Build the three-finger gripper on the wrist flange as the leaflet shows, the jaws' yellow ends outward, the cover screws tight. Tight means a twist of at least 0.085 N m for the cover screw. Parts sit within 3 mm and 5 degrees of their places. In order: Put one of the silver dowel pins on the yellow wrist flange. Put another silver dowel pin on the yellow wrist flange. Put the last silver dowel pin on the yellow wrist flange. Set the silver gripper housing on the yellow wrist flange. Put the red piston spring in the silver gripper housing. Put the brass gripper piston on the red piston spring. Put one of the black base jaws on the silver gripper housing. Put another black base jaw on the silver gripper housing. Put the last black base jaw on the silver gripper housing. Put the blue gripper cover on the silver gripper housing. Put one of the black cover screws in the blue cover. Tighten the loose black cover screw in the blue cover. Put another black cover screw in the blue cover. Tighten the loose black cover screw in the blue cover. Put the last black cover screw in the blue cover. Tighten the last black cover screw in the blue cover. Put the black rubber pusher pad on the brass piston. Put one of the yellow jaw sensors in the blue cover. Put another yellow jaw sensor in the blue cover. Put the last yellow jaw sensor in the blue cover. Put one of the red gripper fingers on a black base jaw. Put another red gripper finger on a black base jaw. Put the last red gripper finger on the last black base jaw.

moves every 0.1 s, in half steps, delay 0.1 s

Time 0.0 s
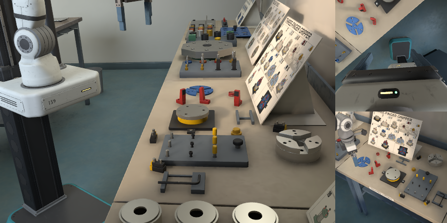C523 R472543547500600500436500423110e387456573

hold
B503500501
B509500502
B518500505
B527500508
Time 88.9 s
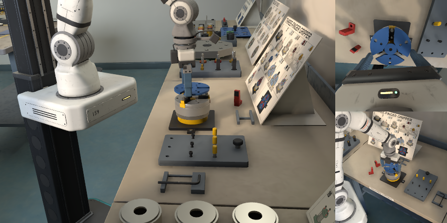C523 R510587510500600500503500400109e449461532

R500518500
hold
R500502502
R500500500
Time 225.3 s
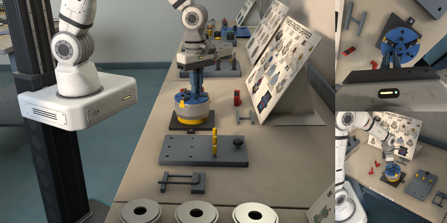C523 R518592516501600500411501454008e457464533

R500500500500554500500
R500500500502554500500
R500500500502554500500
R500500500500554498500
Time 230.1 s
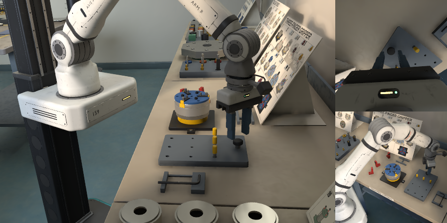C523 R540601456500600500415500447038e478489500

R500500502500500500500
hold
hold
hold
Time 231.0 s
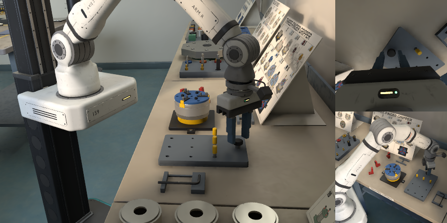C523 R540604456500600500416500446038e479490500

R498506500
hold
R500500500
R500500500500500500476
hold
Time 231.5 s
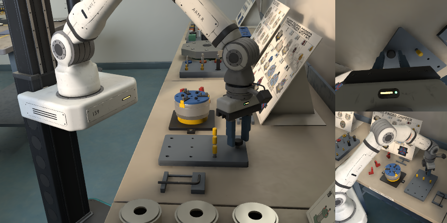C523 R540607456500600500416500446038e480491499

hold
hold
hold
hold
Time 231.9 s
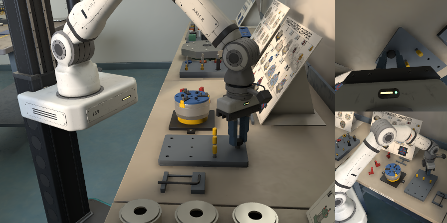C523 R540607456500600500416500446024e480491499

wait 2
R500486500
R500468502
R496444506
R493428516
R483420535
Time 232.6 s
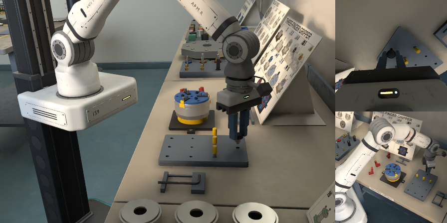C523 R540601456500600500416500446024e478488501

R474422553
R466434569
R460448579
R459464585
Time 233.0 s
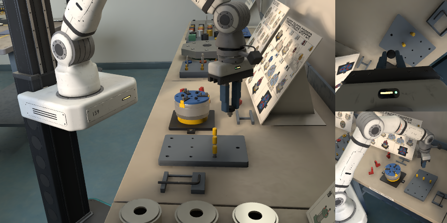C523 R536586464501600500416500446024e469476510

R457474589
R455482591
R453486592
R455492591
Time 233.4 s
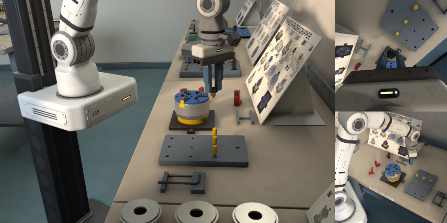C523 R526579485500600500416500446024e458466522

R457496589
R461506581
R466514567
R477528543
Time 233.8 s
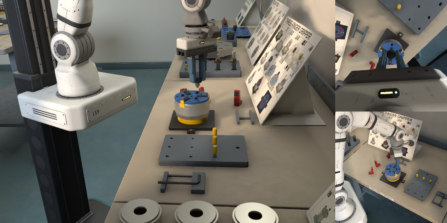C523 R517578503500600499416500446024e449461531

R489536522
R496534508
R500522502
R500510500
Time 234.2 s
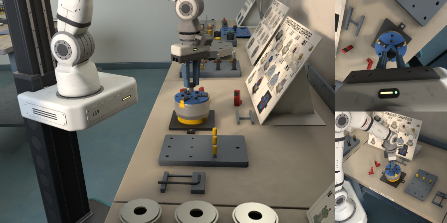C523 R514584510500600500416500446024e450461532

R500504500
hold
hold
hold
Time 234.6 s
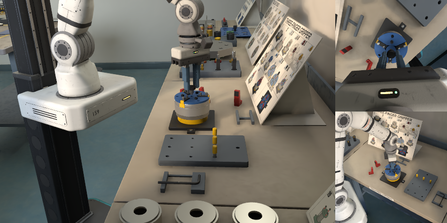C523 R514586510500600500416500446024e451462532

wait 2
R500502500
R500506500
R500510500498500500500
R500510500
R500510500
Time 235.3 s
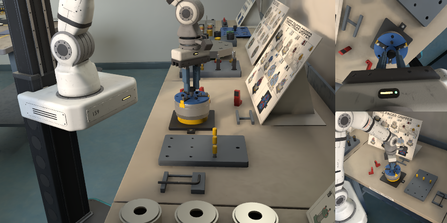C523 R514588510500600499416500446024e452462532

R500510500
R500510500
R500512500
R500514500
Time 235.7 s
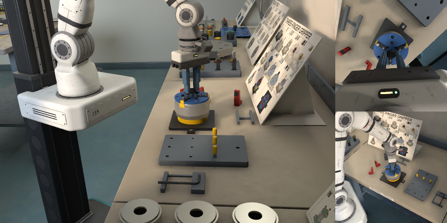C523 R514589510501600499416500446024e453462531

R500516500
R500516500
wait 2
R500508500
R500502500
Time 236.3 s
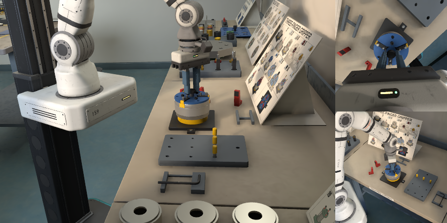C523 R514589510501600499416500446024e453462531

R500498500
R500496500
R500494500
hold
R500494500500500500500
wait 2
R500494500500500500510
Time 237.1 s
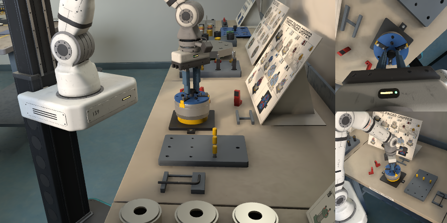C523 R514589510500600499416500446024e453462531

R500494500500500500509
hold
hold
hold
hold
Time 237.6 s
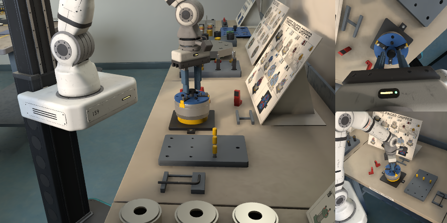C523 R514588510501600499416500446033e453462532

hold
hold
R498488500
R500474498
R504464488
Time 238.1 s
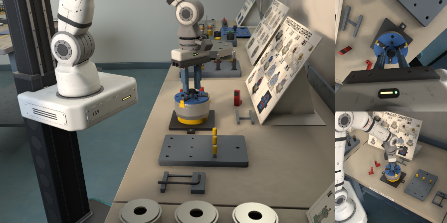C523 R514587510500600499416500446033e452462532

R509464474
R518476447
R526488423500500500491
R529502409
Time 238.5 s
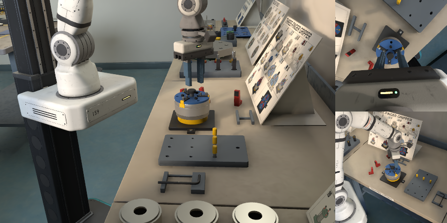C523 R516581504501600499416500446033e450461531

R531510405
R529520407500500500500
R529532411
R526548423
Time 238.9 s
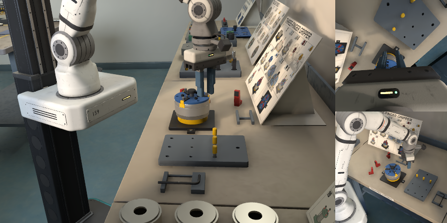C523 R523583482500600500416500446024e458466521

R520558439
R513560462
R507554480
R502538492
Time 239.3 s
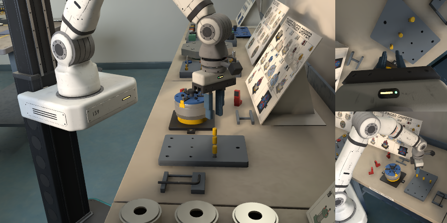C523 R527595471500600500416500446024e467475511

R500524498
R500512500
hold
hold
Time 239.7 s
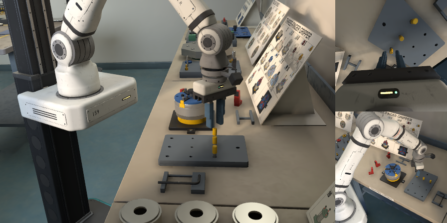C523 R527600470500600500416500446024e470477509

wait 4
R498512500
R498526500
R500528500
R502520500
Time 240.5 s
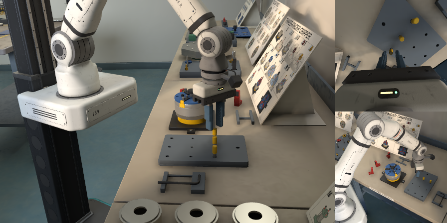C523 R527602470500600500416500446024e471479508

R500510500
hold
hold
R500498500500500500476
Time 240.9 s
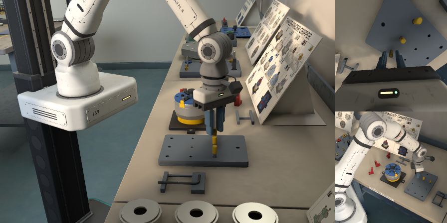C523 R527605470500600500416500446024e472480507

hold
hold
hold
hold
hold
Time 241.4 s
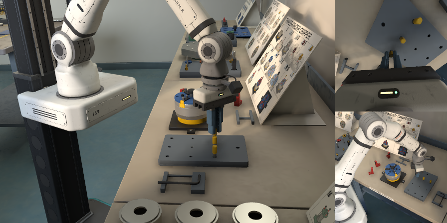C523 R527605470500600500416500446011e472480507

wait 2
R500480500
R498458502
R496432506
R494416514
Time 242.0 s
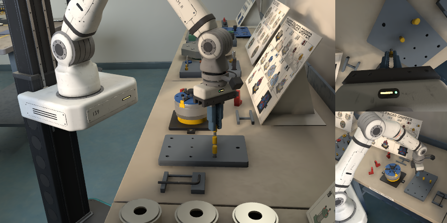C523 R527601470500600500416500446011e470478508

R491408534
R484412557
R476430579
R473452593
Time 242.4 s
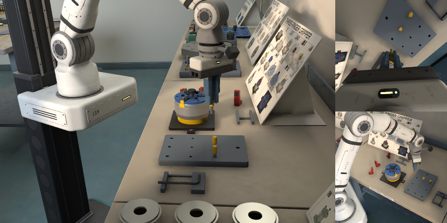C523 R526585475501600499416500446011e461469517

R473476591
R476494579
R484516555
R491532532
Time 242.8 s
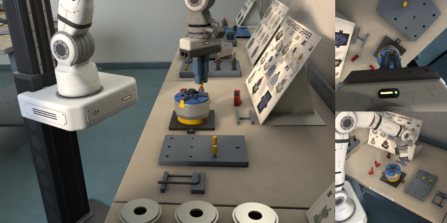C523 R520576495501600499416500446011e451462528

R496534512
R500526504
R500514500
hold
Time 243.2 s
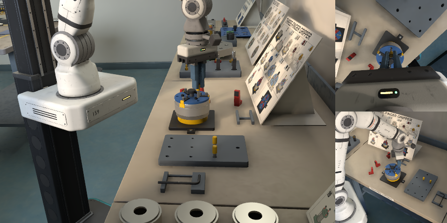C523 R518582499500600500416500446011e453463528

hold
hold
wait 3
R500504500
R500510500
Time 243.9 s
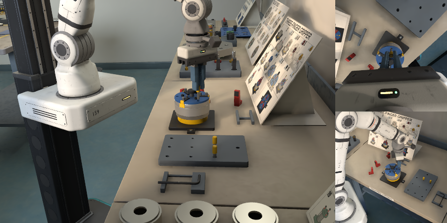C523 R518583499500600500416500446011e454463528

R500514500
R500518500
R500522500
R500526500
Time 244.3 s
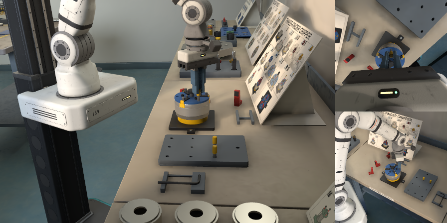C523 R518586499500600500416500446011e455464527

R500520500498500498500
R500514500
hold
hold
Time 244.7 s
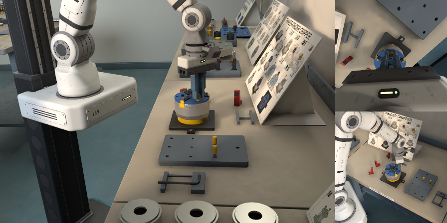C523 R518590499501600499416500446011e458465526

hold
R500500500500500500510
R500500500500500500509
hold
hold
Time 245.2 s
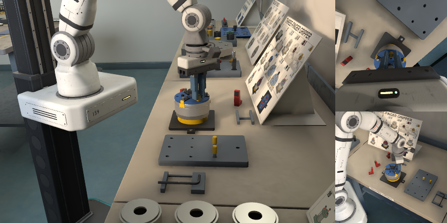C523 R518591499501600499416500446018e458465526

hold
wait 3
R500492500
R500484500
R500474500
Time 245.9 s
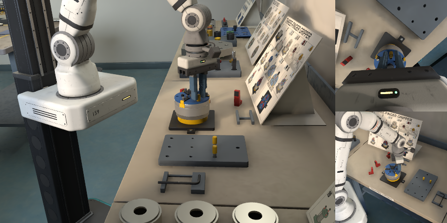C523 R518591499501600499416500446020e457465526

R500466498500500500504
R502460488
R503462472
R508474444
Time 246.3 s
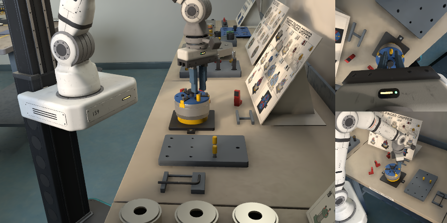C523 R519583498501600499416500446021e454463528

R513488418
R517502403502500502500
R517510401
R517522403
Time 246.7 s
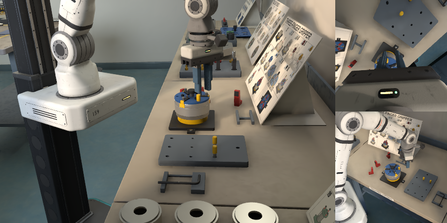C523 R521580483501600500416500446024e456466521

R515532407
R513548420
R512560434
R507562458
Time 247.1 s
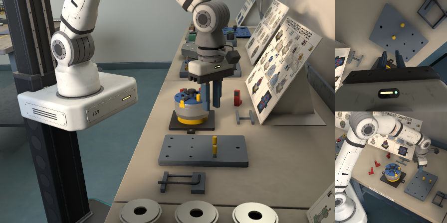C523 R524587464500600500416500446024e464473509

R503554478
R500538494
R500524498
R500512500
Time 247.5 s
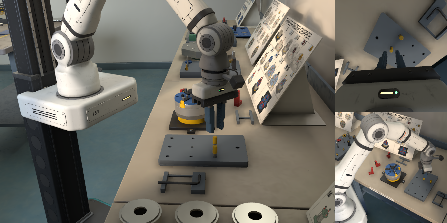C523 R525597458500600500416500446024e469480503

hold
hold
hold
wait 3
R500514500
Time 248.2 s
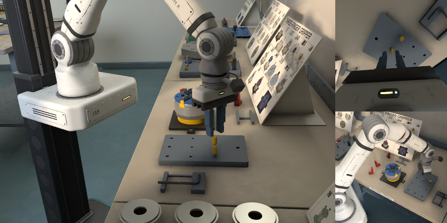C523 R525600458500600500416500446024e469480502

R500526500
R498528500
R500520500
R500510500
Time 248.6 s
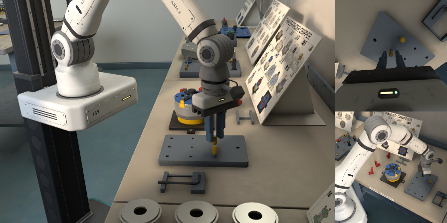C523 R525604458500600500416500446024e471482501

hold
hold
R498500500500500500476
hold
hold
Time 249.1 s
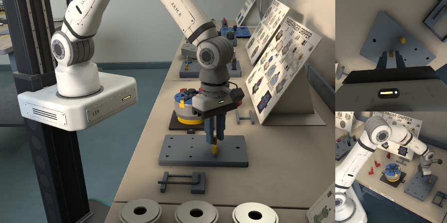C523 R525605458500600500416500446024e471483501

hold
hold
hold
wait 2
R500480500
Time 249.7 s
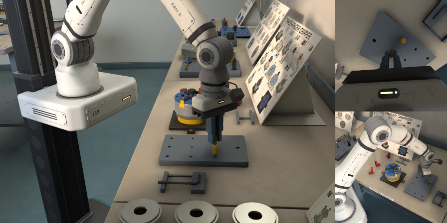C523 R525605458500600500416500446011e471483501

R500458502
R496432508
R493416518
R483412541
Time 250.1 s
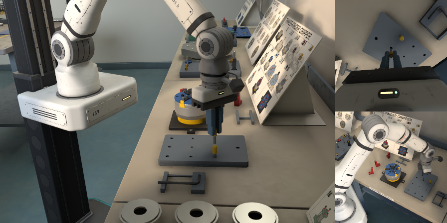C523 R525600458500600500416500446011e468479503

R472418563
R465434583
R461450593
R457466601
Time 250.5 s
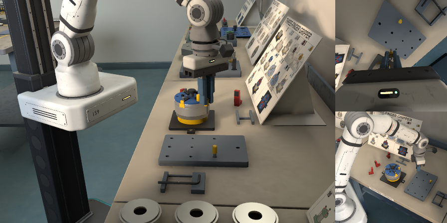C523 R520581470501600499416500446011e458468515

R455476603
R455486605
R457492603
R459500597
